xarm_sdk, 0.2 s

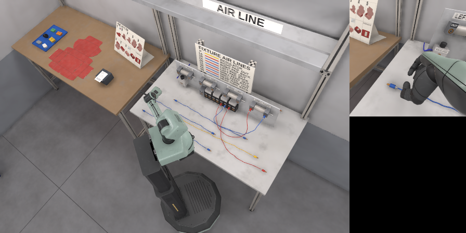R 30 779 67, -24 36 -90, 83 55 0, 11, tips 23 35 129, 23 78 130, 8 52 89, -13 48 80. Base. Camera 40 -617 1925, 4 51 -86, 93 -33 -15
arm.set_servo_cartesian([30.2, 778.9, 66.9, -179.9, -25.7, 123.4])
arm.set_gripper_position(84)
arm.move_thumb(22.6, 34.8, 128.9)
arm.move_index(23.3, 78.3, 130.4)
arm.move_middle(8.2, 52.3, 89.3)
arm.move_ring(-13.4, 48.4, 79.8)
base.move(0.0, 0.0, 0.0)

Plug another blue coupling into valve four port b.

arm.set_servo_cartesian([12.9, 797.8, 40.7, -180.2, -26.0, 123.8])
arm.set_gripper_position(87)
arm.move_thumb(22.7, 34.7, 128.9)
arm.move_index(23.2, 78.6, 131.0)
arm.move_middle(8.2, 52.4, 88.7)
arm.move_ring(-13.4, 48.4, 79.9)
